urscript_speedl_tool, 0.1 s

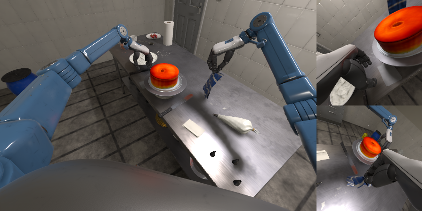R 346 427 668, -1 100 0, -96 -1 28, 0, tips 19 55 178, 29 69 177, 6 72 178, -18 70 173, -39 73 155. L -113 520 861, 1 100 0, -91 0 -40, 60, tips 21 -26 177, 30 -107 178, 6 -107 178, -18 -108 172, -39 -110 155. Camera 652, 0 75 66, 100 0 0

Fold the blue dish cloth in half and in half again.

speedl(in_tool([0.000, -0.103, 0.094, -0.22, -0.03, 0.01]), a=5) # right
rq_move(255) # right
set_thumb([0.000, 0.000, 0.000]) # right
set_index([0.000, 0.000, 0.000]) # right
set_middle([0.000, 0.000, 0.000]) # right
set_ring([0.000, 0.000, 0.000]) # right
set_little([0.000, 0.000, 0.000]) # right
speedl(in_tool([-0.001, 0.003, 0.000, 0.00, 0.00, 0.00]), a=5) # left
rq_move(143) # left
set_thumb([0.000, 0.000, 0.000]) # left
set_index([0.000, 0.000, 0.000]) # left
set_middle([0.000, 0.000, 0.000]) # left
set_ring([0.000, 0.000, 0.000]) # left
set_little([0.000, 0.000, 0.000]) # left
